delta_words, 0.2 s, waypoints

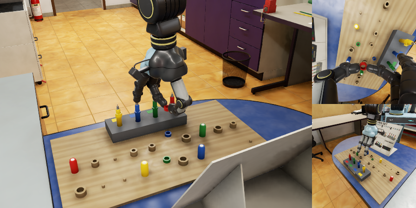R 17 408 703, 4 100 7, -61 -3 80, 15, tips 0 -22 157, 30 100 174, 0 16 160, -30 100 174. Camera 566, -2 49 87, 100 3 0

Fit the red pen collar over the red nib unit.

R right 4 away 46 cw 4 close 14t500503499i500500500m500495498r500500500
